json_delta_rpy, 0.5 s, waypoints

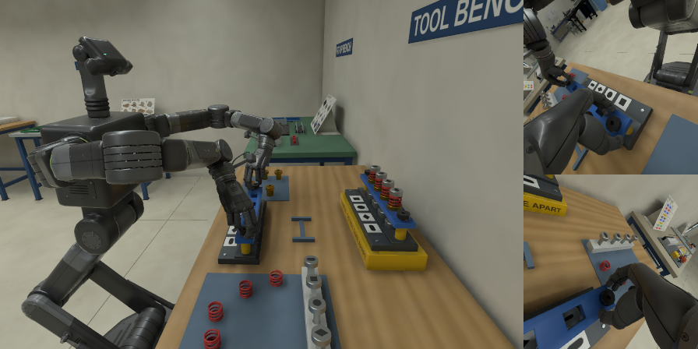R 469 -167 942, 0 0 -100, 61 -80 0, 44, tips 16 17 124, 24 76 125, 6 76 125, -10 40 63, -22 40 57. L 468 159 943, 0 0 -100, 47 88 0, 44, tips 15 -17 124, 24 -76 125, 7 -76 125, -10 -40 63, -22 -39 57. Base. Camera 591 -853 1359, -9 93 -35, 100 8 -4

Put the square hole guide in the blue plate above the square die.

{"right": {"position": {"x": -1.4, "y": -64.7, "z": 53.3}, "rotation": {"roll": 0.0, "pitch": 0.2, "yaw": 16.7}, "thumb": {"thumb_x": 0.1, "thumb_y": 0.0, "thumb_z": 0.0}, "index": {"index_x": 0.0, "index_y": 0.1, "index_z": 0.0}, "middle": {"middle_x": 0.2, "middle_y": 0.2, "middle_z": 0.0}, "ring": {"ring_x": 0.0, "ring_y": 0.2, "ring_z": 3.1}, "little": {"little_x": 0.8, "little_y": 0.1, "little_z": 1.8}}, "left": {"position": {"x": 18.3, "y": 71.5, "z": 28.9}, "rotation": {"roll": -0.1, "pitch": 0.1, "yaw": 15.3}, "grip": 0.54, "thumb": {"thumb_x": 0.0, "thumb_y": 3.0, "thumb_z": 0.0}, "index": {"index_x": 0.0, "index_y": -4.0, "index_z": 0.0}, "middle": {"middle_x": 0.0, "middle_y": -4.0, "middle_z": 0.0}, "ring": {"ring_x": 0.0, "ring_y": 0.0, "ring_z": 2.7}, "little": {"little_x": 0.2, "little_y": 0.0, "little_z": 2.5}}, "base": {"forward": 0.0, "left": 0.1, "turn_left": 0.0}}
